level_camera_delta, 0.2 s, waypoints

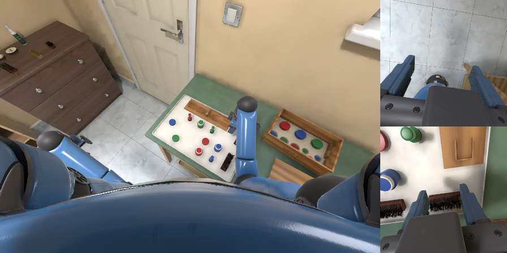R 234 713 364, 1 100 6, 48 -6 88, 54. L -545 699 228, -24 96 17, 57 0 82, 94. Base. Camera 817, 0 89 46, 100 0 0

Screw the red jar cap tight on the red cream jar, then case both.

R440506485498469500500 L500500500 B500500500
